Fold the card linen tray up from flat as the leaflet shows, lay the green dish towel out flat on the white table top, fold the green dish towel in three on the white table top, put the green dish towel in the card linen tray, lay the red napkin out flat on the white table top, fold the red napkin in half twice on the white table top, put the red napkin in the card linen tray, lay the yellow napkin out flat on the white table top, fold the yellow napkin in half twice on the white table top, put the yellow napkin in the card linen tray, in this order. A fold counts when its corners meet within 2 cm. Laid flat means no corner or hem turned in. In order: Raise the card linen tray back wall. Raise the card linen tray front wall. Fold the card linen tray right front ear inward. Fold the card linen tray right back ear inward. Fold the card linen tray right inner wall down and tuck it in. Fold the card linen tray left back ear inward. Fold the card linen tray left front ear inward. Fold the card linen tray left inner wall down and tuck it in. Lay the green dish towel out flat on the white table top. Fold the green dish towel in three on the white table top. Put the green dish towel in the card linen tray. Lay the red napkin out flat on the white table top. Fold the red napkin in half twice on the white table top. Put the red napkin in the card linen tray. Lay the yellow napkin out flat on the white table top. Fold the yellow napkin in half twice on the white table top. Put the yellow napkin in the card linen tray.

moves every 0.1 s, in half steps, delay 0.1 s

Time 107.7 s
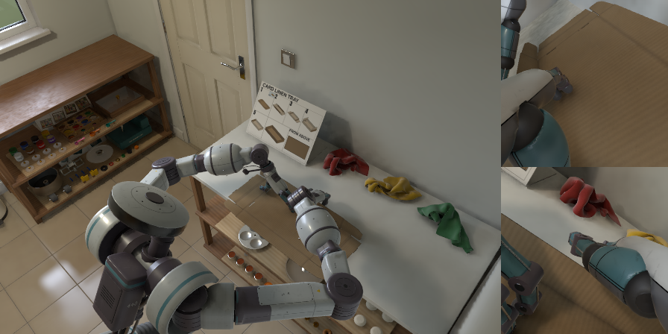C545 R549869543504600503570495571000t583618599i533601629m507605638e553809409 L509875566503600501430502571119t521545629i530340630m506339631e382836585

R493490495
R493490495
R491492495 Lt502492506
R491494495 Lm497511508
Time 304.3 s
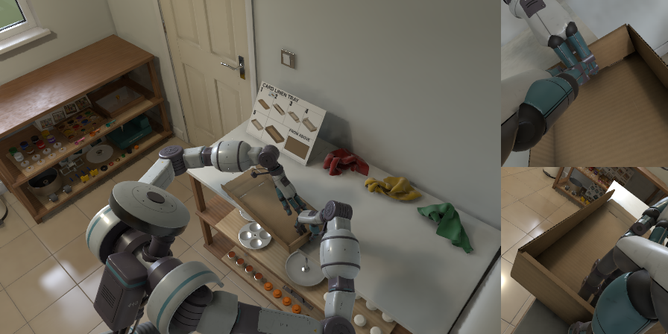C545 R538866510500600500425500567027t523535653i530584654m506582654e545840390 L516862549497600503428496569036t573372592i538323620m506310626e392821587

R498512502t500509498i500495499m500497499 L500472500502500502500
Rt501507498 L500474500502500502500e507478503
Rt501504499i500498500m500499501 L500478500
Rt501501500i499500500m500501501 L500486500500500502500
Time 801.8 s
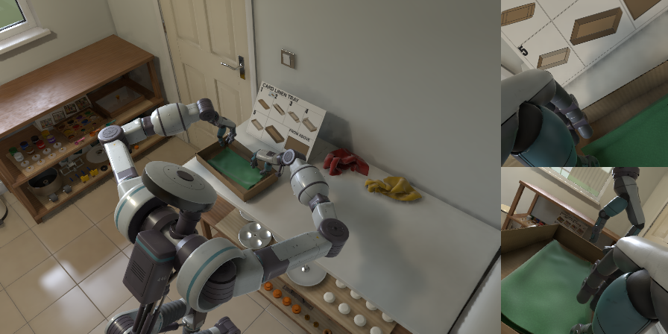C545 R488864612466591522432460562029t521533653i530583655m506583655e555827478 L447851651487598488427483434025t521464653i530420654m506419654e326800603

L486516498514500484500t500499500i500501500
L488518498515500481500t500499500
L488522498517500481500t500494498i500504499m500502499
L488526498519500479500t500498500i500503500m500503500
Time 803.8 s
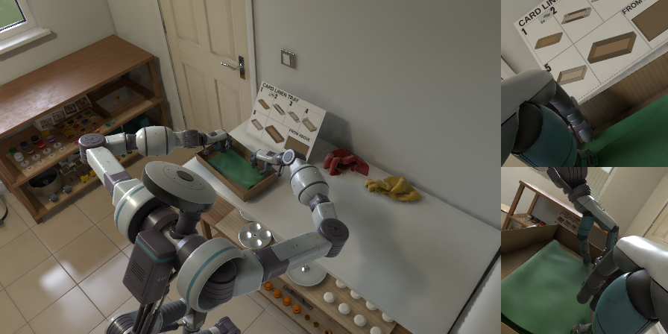C545 R488864612466591522432460562029t521533653i530583655m506583655e555827478 L446865653526594523430534438012t521457653i530426654m506425654e306800590

hold
hold
L500500500
hold
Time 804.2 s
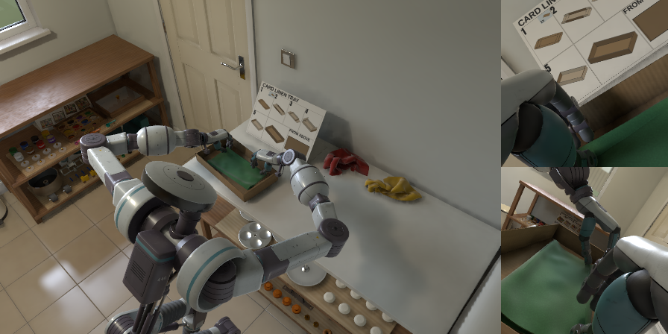C545 R488864612466591522432460562029t521533653i530583655m506583655e555827478 L447865654526594523430534438012t521458653i530426654m506426654e306800591

hold
L498498500497500505500t500501500i500499500m500499500
L498494500493500507500t500503500i500498500m500498500
L498490500489500510500
L498490500488500512500i500498500m500498500
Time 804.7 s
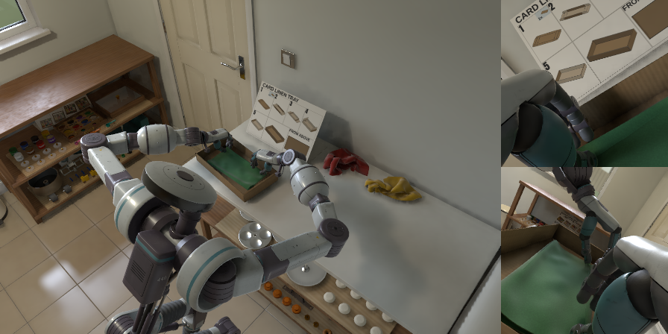C545 R488864612466591522432460562029t521533653i530583655m506583655e555827478 L446864654522595520429530437015t521460653i530424654m506424654e307800591

L496492501488500514500t500502500m500498500
L496496501486502516500i500498500m500498500
L496500501487504518500t500502500i500498500m500498500
L498500498487506518500t501502500i500498500m500498500e523496517
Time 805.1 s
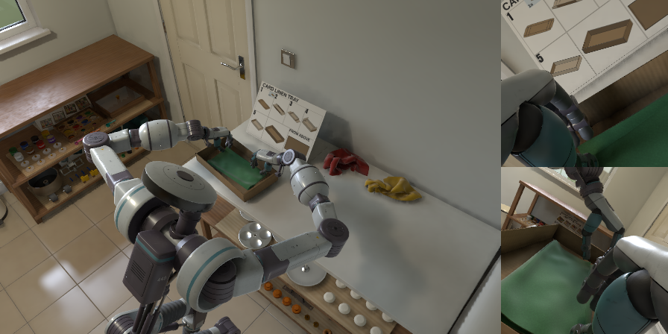C545 R488864612466591522432460562029t521533653i530583655m506583655e555827478 L445863653513599511426516435019t521462653i530422654m506422654e310800593

L498500498486506516500t501502500i500498500m500498500
L500500500486504516500t500502500i500498500m500498500
L500506500488502514500
L502508502493502507500
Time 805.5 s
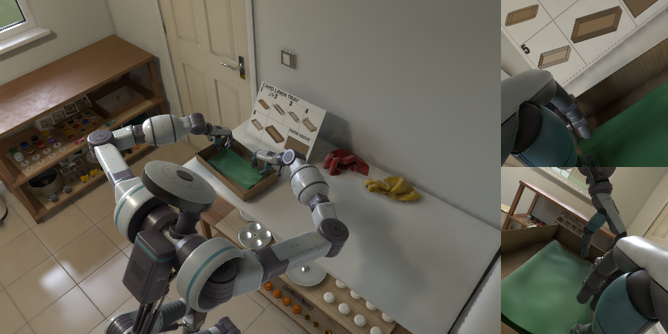C545 R488864611466591522432460562029t521533653i530583655m506583655e554827477 L444864653501600501422502437024t521464653i530420654m506420654e314800596

L500512502
L498514500
L498510500500500502500
hold
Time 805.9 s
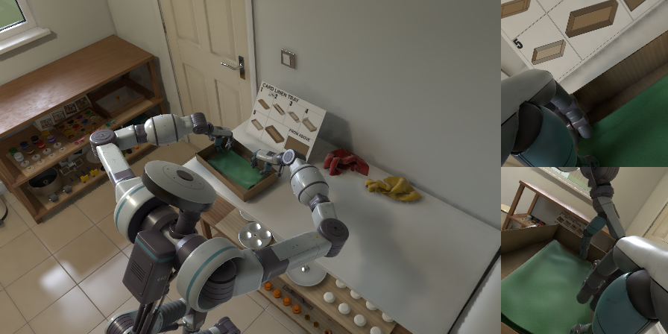C545 R488864612466591522432460562029t521533653i530583655m506583655e554827477 L444866653499600499422499437025t521464653i530419654m506419654e316801597

hold
hold
L498502500t500499500i500501500m500501500
L496506499t500498500
L496506499t501492499i500504499m500503499
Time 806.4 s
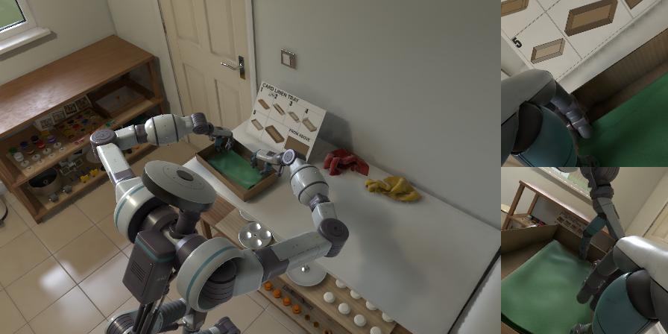C545 R488864612466591522432460562029t521533653i530583655m506583655e554827477 L444866653498600499422498437025t521464653i530420654m506419654e317801598

L496502499t500498500i500502500m500503500
L496500499i500499500m500501500
L496500499t500496499i500503500m500502500
L498500498t501488497i500508498m500504499
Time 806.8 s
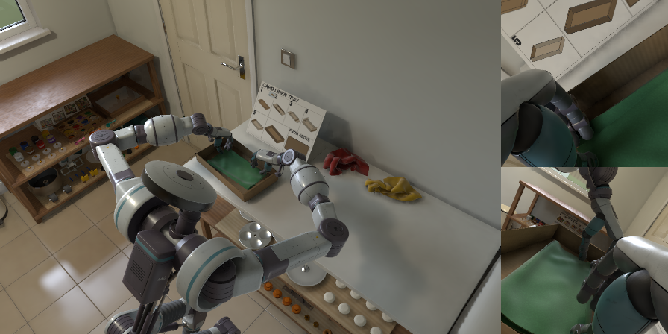C545 R488864612466591522432460562029t521533653i530583655m506583655e554827477 L443867653498600499422498437018t522461653i530422654m506422654e316801597

L498500498t501486496i500510497m500505498
L497500496t501489497i500508498
Lt500494498m500503499
L500500500t499511504i500493503m500498502
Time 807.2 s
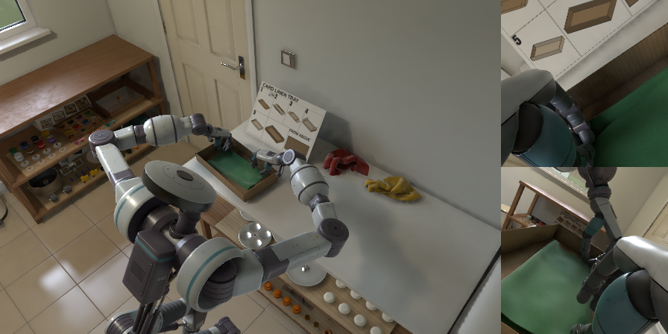C545 R488864612466591522432460562029t521533653i530583655m506583655e554827477 L442867652498600499422498437000t523448649i530431652m506427653e315801597

Lt499510504i500496503m500500502
Lt500505502i500498501m500499501
Lt501492498i500507498m500503499
Lt501484495i499511496m500505498
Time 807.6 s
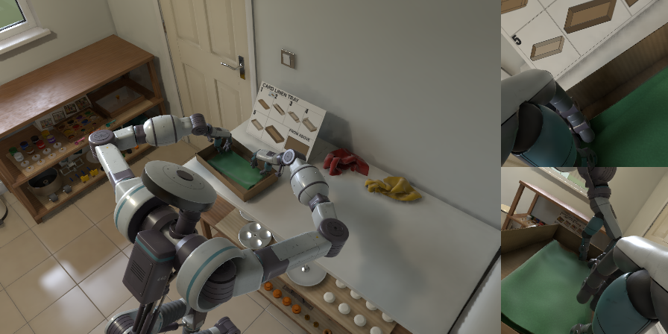C545 R488864612466591522432460562029t521533653i530583655m506583655e554827477 L442867652498600499422498437009t522456653i530427655m506426654e315801597

Lt499504501i500498501m500500501
hold
hold
hold
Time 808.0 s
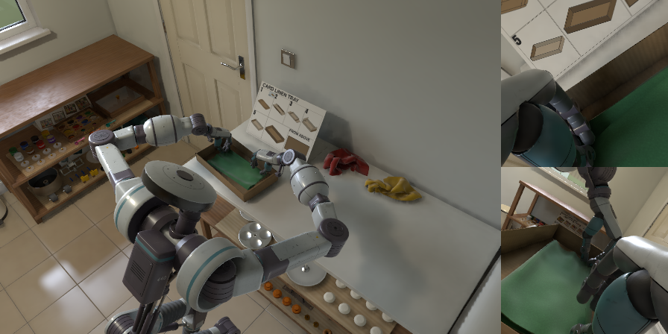C545 R488864612466591522432460562029t521533653i530583655m506583655e554827477 L442867652498600499422498437005t521453652i530429654m506428654e315801597

hold
L500500500502500498500t500501500i500499500m500499500
L498500500t500502500i500498500m500498500
L496500501503500495500i500498500m500498500
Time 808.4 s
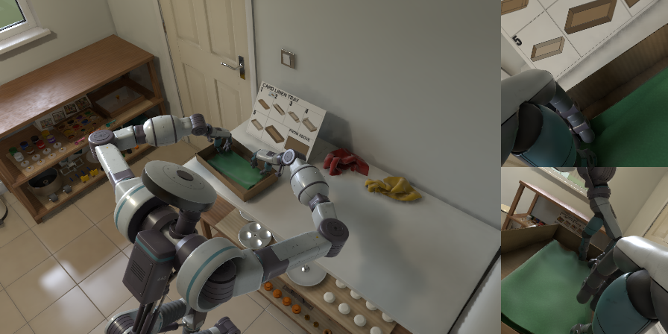C545 R488864612466591522432460562029t521533653i530583655m506583655e554827477 L442867652499600500422499437011t521457653i530427655m506426655e315801597

L496500501503500495500
L496502501503500495500t501502500i500498500m500498500
L496502503t501500500i500501500m500501500
L496504501502500498500i500501500
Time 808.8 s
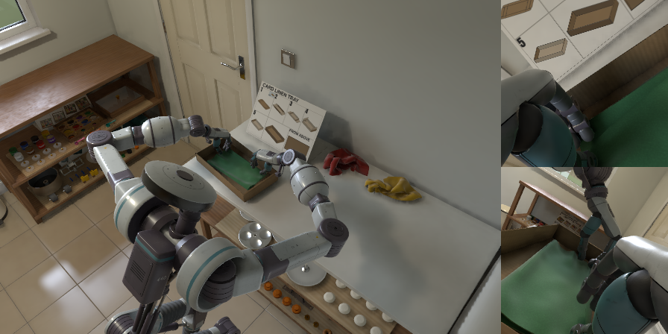C545 R488864612466591522432459562029t521533653i530583655m506583655e554827477 L442867652502600502422503437014t521459653i530424655m506424655e313800595

Lt500497499i500503499m500502499
L495502497t500491498i500506498m500503498
L495504497t501486496i500509497m500505498
L495502497t501487496i500508497
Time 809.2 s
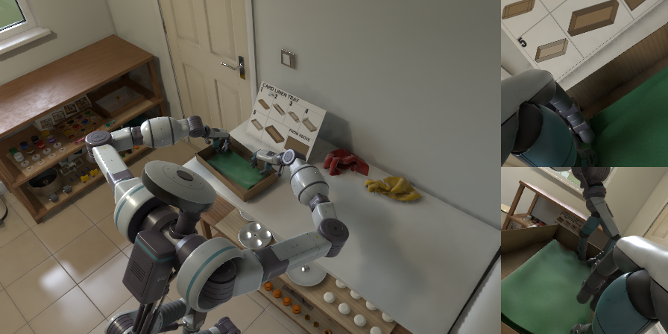C545 R488864612466591522432459562029t521533653i530583655m506583655e554827477 L441867652503600502422504437005t522454652i530429653m506427653e312800595

L495502497t501491497m500503499
L495502497m500502500
L495502497i499504499
Lm500501500
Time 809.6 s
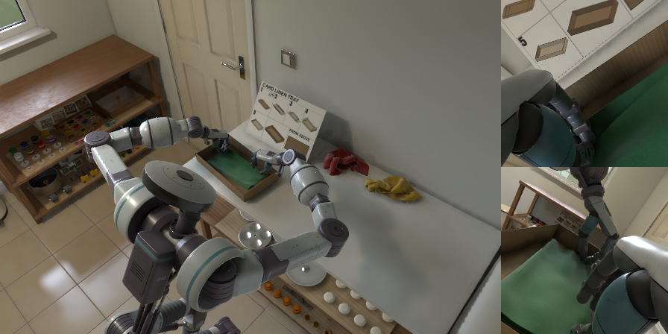C545 R488864612466591522432459562029t521533653i530583655m506583655e554827477 L440867652503600503422504437000t522446649i530433652m506431653e311800594

Lt501495499m500501500
Li500505499
Lm500501500
Lt501494498i500506498m500501500
Li500506498m500501500
hold
Lt501493498
hold
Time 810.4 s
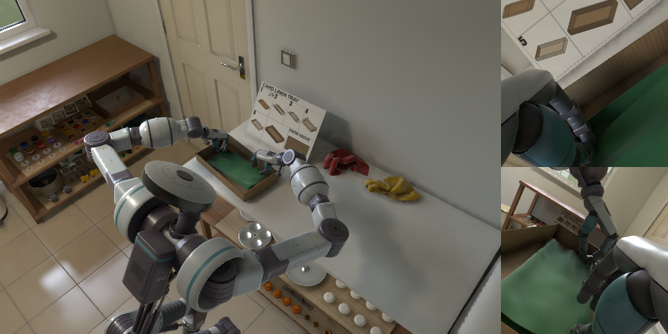C545 R488864612466591522432460562029t521533653i530583655m506583655e554827477 L440867651503600503422504437000t522446650i530433653m506434652e311800594

Li500506498
Li500507498m500501500
hold
Lt501493497
L502496502t501492497i499507497m500501500
L503490504
L505486505
L507488507
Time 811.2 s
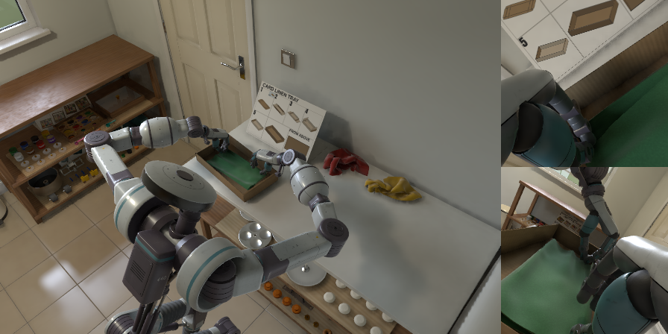C545 R488864612466591522432460562029t521533653i530583655m506583655e554827477 L440866652503600502422504437000t522446650i530434653m506435652e311800594

L509492507
L511494506
L507496505
hold
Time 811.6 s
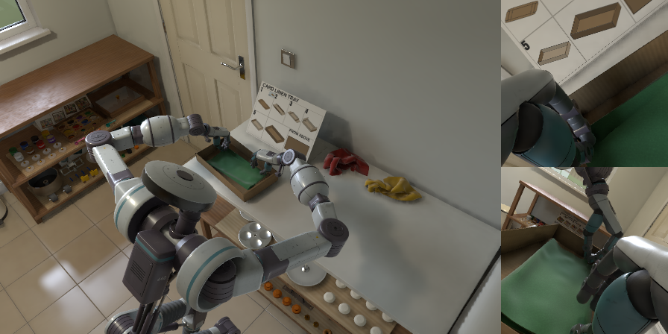C545 R488864612466591522432460562029t521533653i530583655m506583655e554827477 L442865653503600502422504437000t522446650i530434653m506435652e313800595

L500500498t500505503i500499501m500499502
L500500498t500504503i500501501m500501502
Lt500502502m500501502
Lt500501500i500501500m500499500
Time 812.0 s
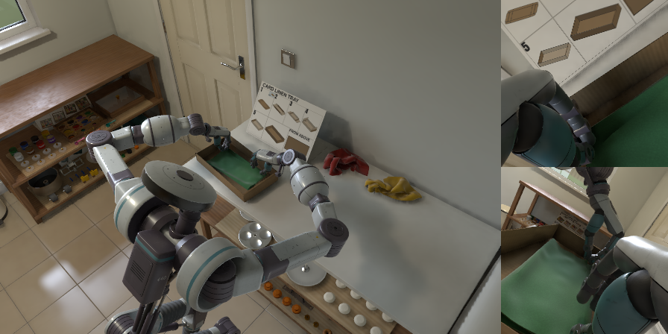C545 R488864612466591522432460562029t521533653i530583655m506583655e554827477 L442864653503600502422504437000t521449653i530433654m506435654e313800595

Lt501493498i500504499m500502499
Lt501492497i500505498
L498498498t501496499i500502499m500500499
L496496499502500498500t500502500i500499499m500497500
L495494497503500495500t500509501i500494500m500491501
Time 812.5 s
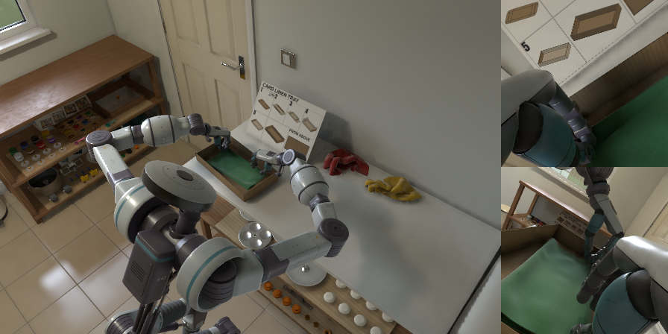C545 R488864612466591522432460562029t521533653i530583655m506583655e554827477 L442864653503600502422504437000t521448652i530434654m506436654e313800595

L495496495503500495500t500505501i500498500m500495501
L495500493t500507501i500495501m500494501
L493504493t500503500m500498500
L493508493t500506500i500494500m500495500
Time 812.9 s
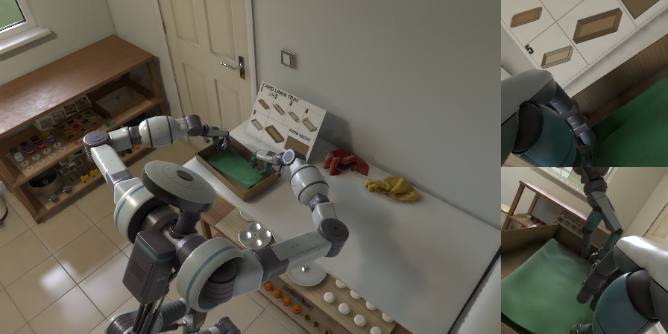C545 R488864612466591522432459562029t521533653i530583655m506583655e554827477 L441863652505600504422507437004t521454653i530430654m506429654e311799594

L493506495t500508500i500493500m500493500
L495504497t500510500i500490500m500490500
Lt501509500i500491500m500491500
hold
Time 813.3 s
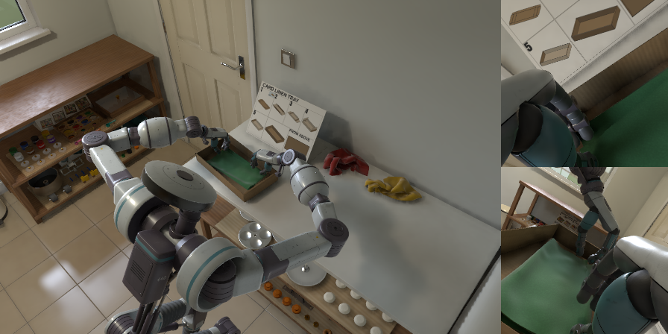C545 R488864612466591522432459562029t521533653i530583655m506583655e554827477 L440865651505600504422507437021t521463653i530421655m506421654e309799593

hold
Lt500501500
hold
L502500500
L502502500500498500500
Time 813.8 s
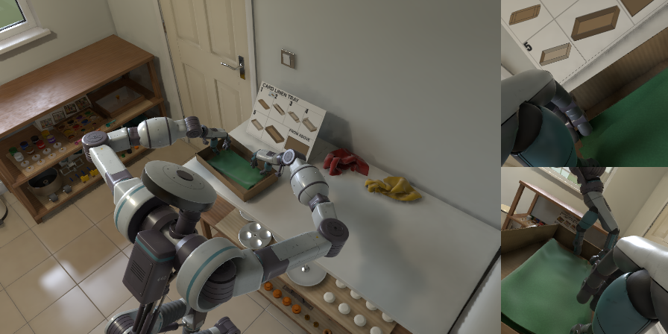C545 R488864612466591522432460562029t521533653i530583655m506583655e554827477 L440865651505600504422507437032t522468653i530415654m506416654e309799593

L504504499498496500500t500501500m500499500
L504506497498496502500
L502506498498496502500
L500510500
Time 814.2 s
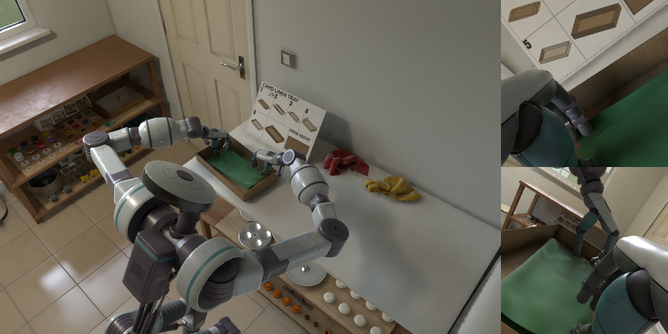C545 R488864612466591522432460562029t521533653i530583655m506583655e554827477 L440866651504600503424506436033t522469653i530415654m506415654e310800593

L500512500500498500500
hold
hold
hold
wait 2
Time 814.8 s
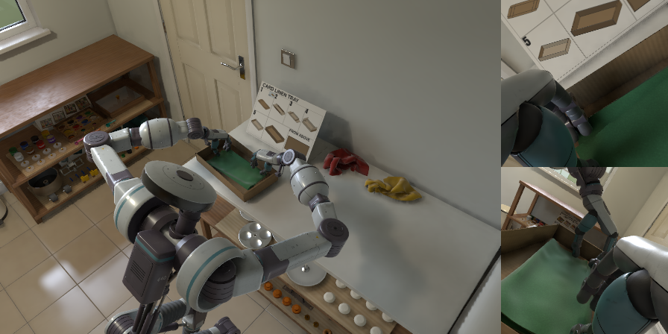C545 R488864612466591522432459562029t521533653i530583655m506583655e554827477 L440867651504600503424505435034t521469653i530415654m506415654e311800594

L500506500498500502500t500499500
L500506500497500505500i500501500m500502500
L502506500495500507500t500496499i500502499
L502506502495500507500t501490498i500506499m500503499
L500504500t502485496i500509498m500505498
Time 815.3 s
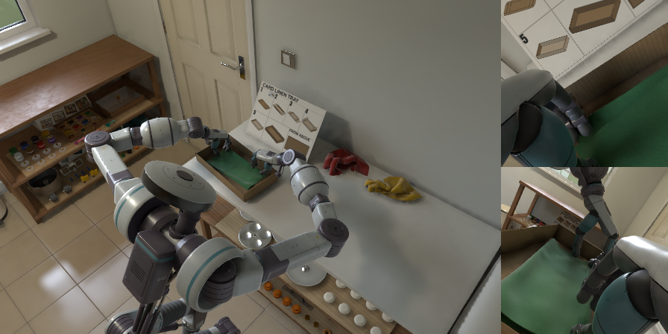C545 R488864611466591522432460562029t521533653i530583655m506583655e554827477 L440867650501600501424502435031t521467653i530416654m506416654e312800594

L496502499t502486497i500508498
L495502497t501491498i500506499m500504499
L495500497i500504500m500503500
L495500497500500498500t500497500i500503500m500503500
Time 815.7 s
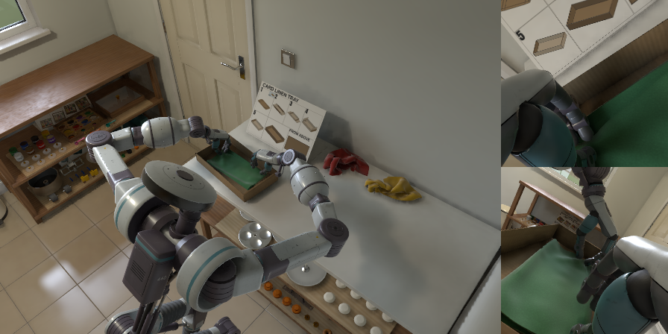C545 R488864612466591522432460562029t521533653i530583655m506583655e554827477 L440868650499600500424499435009t523453650i530425652m506421653e312800595

L495500497t500496499i500503499m500503500
L495502495502500498500t500496499i500504499m500503500
L495500495t500496499m500503499
L495500495502500498500m500503500
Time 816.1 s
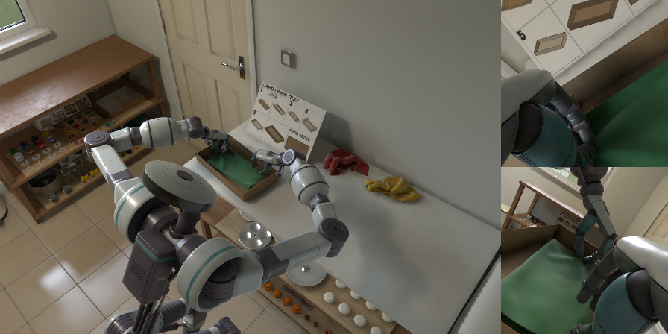C545 R488864612466591522432459562029t521533653i530583655m506583655e554827477 L439867649501600500424501435003t523449649i530428652m506424653e311800594

L495502497502500498500t500497500i500503500
L493502495502500498500t500496499i500504499m500502500
L493502495502500498500m500502500
L493500495504500497500t500495499i499505499m500503500
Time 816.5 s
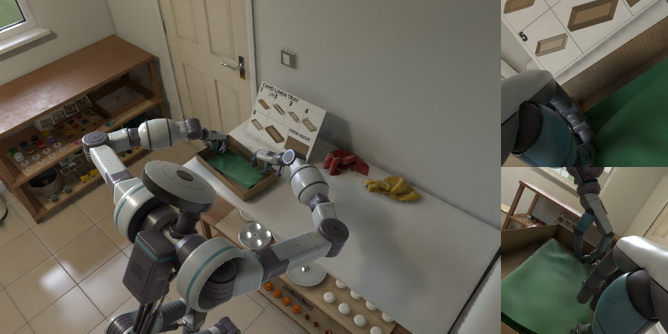C545 R488864612466591522432459562029t521533653i530583655m506583655e554827477 L438867648502600502424503435000t523449650i530429653m506427653e309799593

L495500495504500497500
L497500496502500498500i500506499
Lt500493498i500507498m500503499
hold
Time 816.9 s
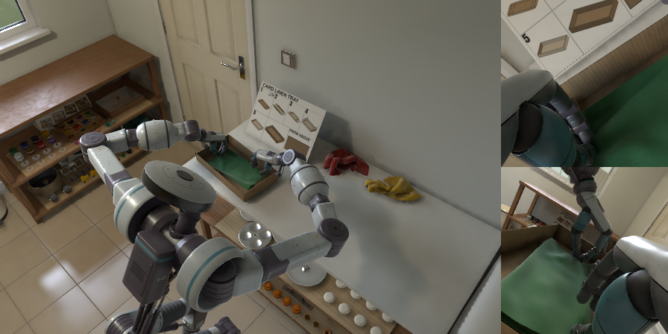C545 R488864612466591522432459562029t521533653i530583655m506583655e554827477 L437867648504600504424505435000t523449650i529430653m506428653e307799591

Lm500503499
Li500507498m500503499
Lt500492498
hold
Li500507497m501504499
Lt501491497i500508497
hold
Lm500504499
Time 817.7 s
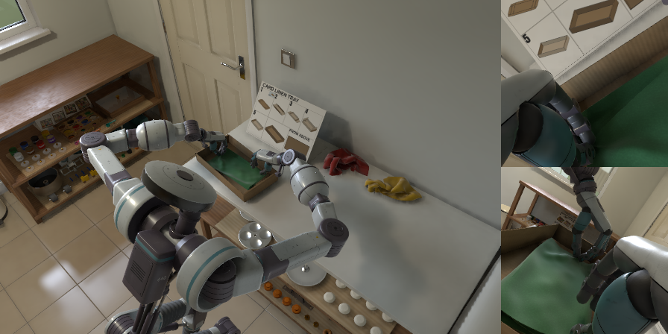C545 R488864612466591522432460562029t521533653i530583655m506583655e554827477 L437867648504600504424505435000t522448651i530433653m506430653e307799591

hold
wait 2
L502496502
L505492505i499505499
L507490507t500493498m500502499
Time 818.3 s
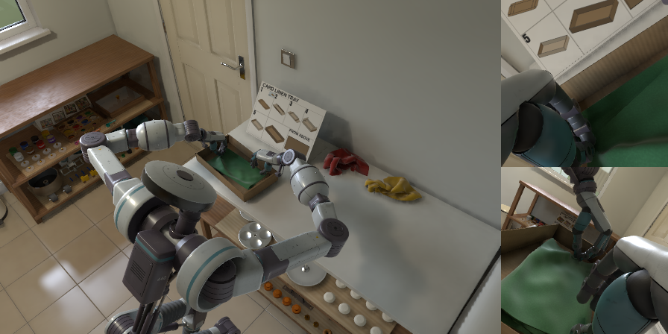C545 R488864612466591522432460562029t521533653i530583655m506583655e554827477 L437867648504600504424505435000t523446650i530434652m506432653e307799591

L509492509m500502499
L514496510i500505498m500503499
L514498512t501492497i500506498
L514500512
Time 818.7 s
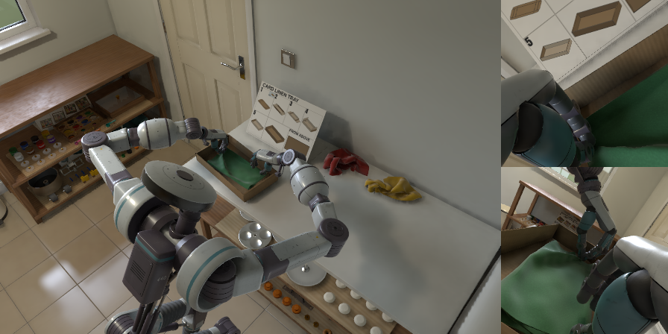C545 R488864612466591522432460562029t521533653i530583655m506583655e554827477 L439865650504600504425505435000t522445651i530435653m506432653e309799593

L510500511
L507500507
Lm500503499
hold
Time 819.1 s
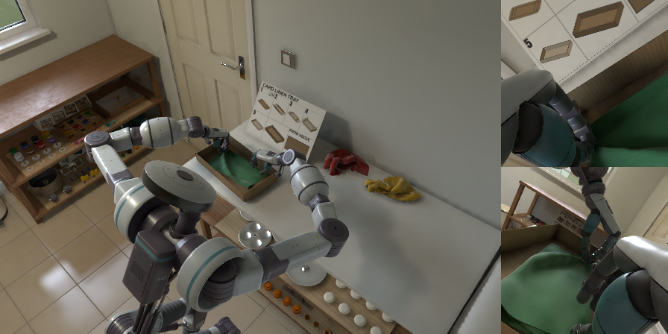C545 R488864612466591522432460562029t521533653i530583655m506583655e554827477 L441865652504600503425505435000t522446651i530435653m506433653e311800594

hold
R498496500
R496490503
R495490505
R493492507
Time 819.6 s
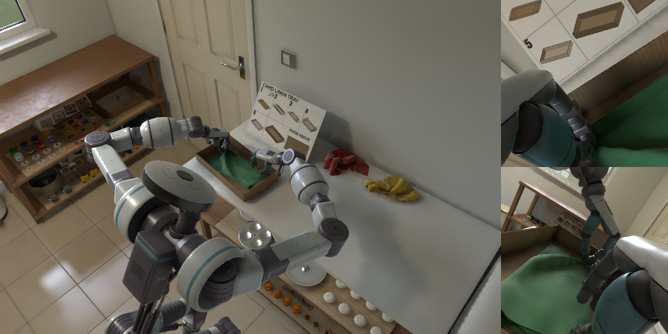C545 R487863612466591522432459562029t521533653i530583655m506583655e554826478 L441865652504600504425505435000t522446651i530435653m506433653e311800594

R492498511
R490500516
R490504514
R493504509
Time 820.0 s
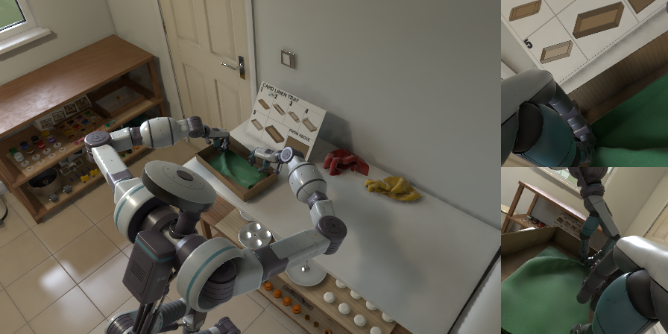C545 R485862614466591522432460562029t521533653i530583655m506583655e553826480 L441865652504600504425505435000t522446651i530435653m506433653e311800594

R497506507 L502500498
R499508504 L506500497
R502508500 L508500497
R504504497 L508500497
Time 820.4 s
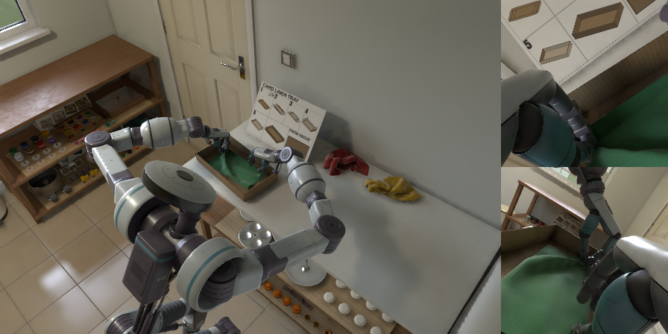C545 R485864615466591522432460562029t521533653i530583655m506583655e552827482 L442865651504600504425505435000t522446651i530435653m506433653e312800594

R505500495 L508498499
R505498493 L510498498t501491497
R507500493 L510500500
R507500493 L510502500
